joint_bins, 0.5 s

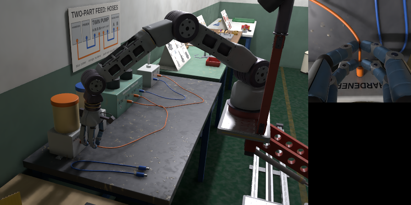R joints -42 56 69 -3 52 -46, 814 475 58, 7 0 -100, -1 100 0, 1, tips 18 -8 148, 18 9 148, -18 10 146, -18 -10 146. Torso joints 430. Base. Camera 281 1323 654, 29 -87 -39, -94 -33 4

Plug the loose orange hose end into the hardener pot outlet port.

128 128 128 128 128 128 32 128 117 130 128 140 130 128 136 130 128 120 130 128 128 128 128
